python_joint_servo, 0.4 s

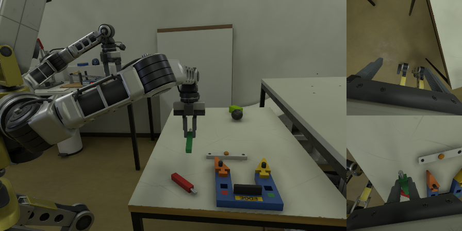R joints 116 36 -126 77 -66 88 -8, 501 -279 823, -15 -11 -98, 63 -78 0, 19. L joints 110 36 -80 77 -77 115 -134, 481 206 991, 0 0 -100, 0 -100 0, 110. Torso joints 231. Base. Camera -28 -790 1169, 62 70 -35, 73 -68 -6
right.servo_j([2.024, 0.634, -2.191, 1.338, -1.154, 1.533, -0.134])
right.gripper.move(0.019)
left.servo_j([1.928, 0.621, -1.397, 1.352, -1.353, 1.999, -2.337])
left.gripper.move(0.110)
torso.move(0.231)
base.move(0.000, 0.000, 0.000)

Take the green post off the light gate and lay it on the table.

right.servo_j([1.811, 0.360, -2.233, 1.060, -1.128, 1.675, -0.139])
right.gripper.move(0.000)
